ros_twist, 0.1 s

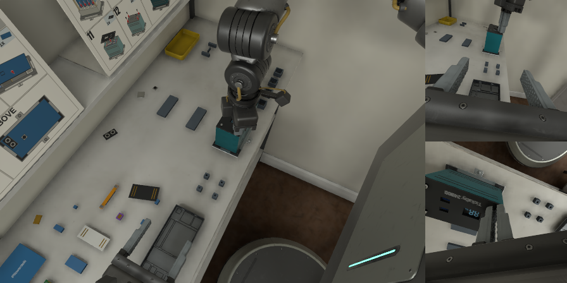R 401 -174 968, 0 0 -100, -66 75 0, 5. L 381 135 983, 12 -98 -14, -99 -12 0, 84. Base. Camera 239 205 1585, 27 -43 -86, -83 -56 2

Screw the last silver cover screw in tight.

right_twist: {linear: {x: 0.000, y: 0.000, z: 0.000}, angular: {x: 0.00, y: 0.00, z: 0.00}}
right_gripper: {position: 0.005}
left_twist: {linear: {x: 0.000, y: 0.000, z: 0.000}, angular: {x: 0.00, y: 0.00, z: 0.00}}
left_gripper: {position: 0.084}
cmd_vel: {linear: {x: 0.000, y: 0.000}, angular: {z: 0.00}}
